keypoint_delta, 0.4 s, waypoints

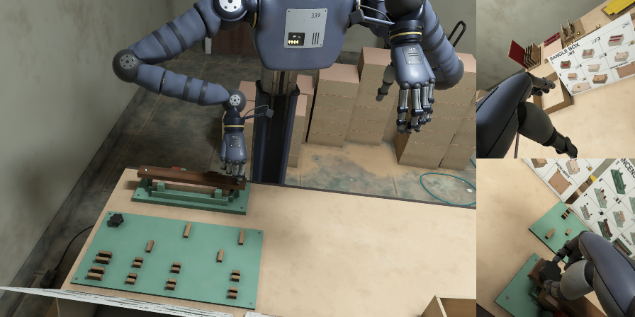R 28 797 861, 0 100 -1, 5 -1 -100, 18, tips 14 24 124, 15 70 125, 6 44 71, -10 40 64, -21 40 57. L 337 439 683, 0 100 0, -14 0 99, 96, tips 15 12 123, 21 -106 124, 4 -106 125, -13 -107 122, -28 -104 102. Base. Camera 902, 2 65 76, 100 -3 0

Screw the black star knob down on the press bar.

R501499500500501510501501491t494493500i506505500m500500500r500500500l500500500 L500500500 B500500500
